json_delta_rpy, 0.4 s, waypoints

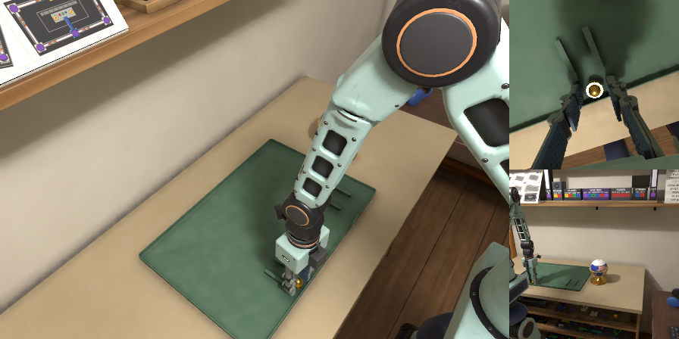R 380 77 32, 0 0 -100, -13 -99 0, 38. Base. Camera 198 425 791, 45 -53 -72, -78 -63 -3

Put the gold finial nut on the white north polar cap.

{"arm": {"position": {"x": 0.3, "y": 0.2, "z": -1.5}, "rotation": {"roll": 0.4, "pitch": -0.1, "yaw": 0.0}, "grip": 0.05}, "base": {"forward": 0.1, "left": 0.0, "turn_left": 0.0}}
